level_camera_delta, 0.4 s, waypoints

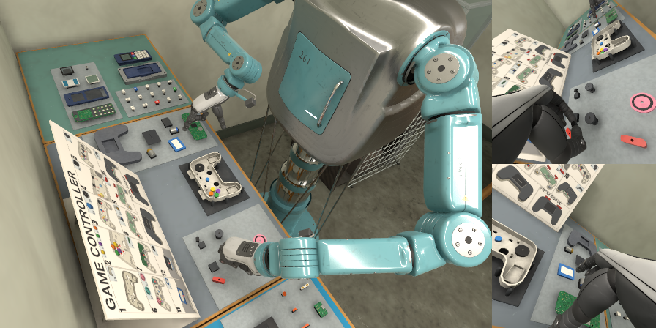R -22 687 718, 0 100 -1, -97 0 -23, 72, tips 15 -12 123, 15 105 124, 6 44 74. L 87 714 299, 0 100 0, 89 0 -45, 1, tips 17 -34 106, 18 -57 107, 6 -43 71. Base. Camera 756, 12 76 64, 99 -15 0

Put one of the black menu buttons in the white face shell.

R500500500t500500500i500500500m500500500 L449498633501537500499t500500500i500501499m500500501 B500500500
